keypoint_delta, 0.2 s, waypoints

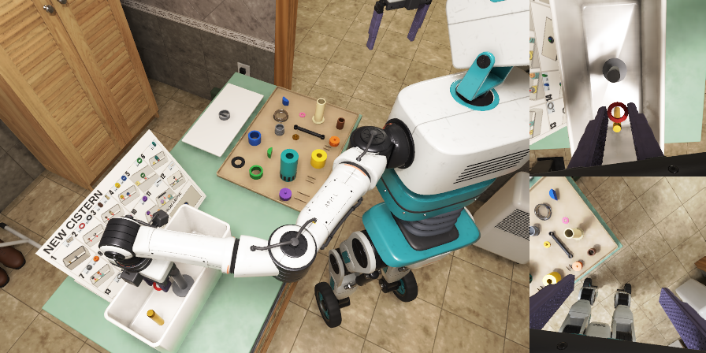R 382 660 938, 0 100 0, 96 0 30, 128. L -255 835 254, 0 100 0, 93 0 -36, 30. Base. Camera 1849, 0 83 55, 100 0 0

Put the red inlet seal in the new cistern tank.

R500500500 L498502498472500512529500490 B500500500
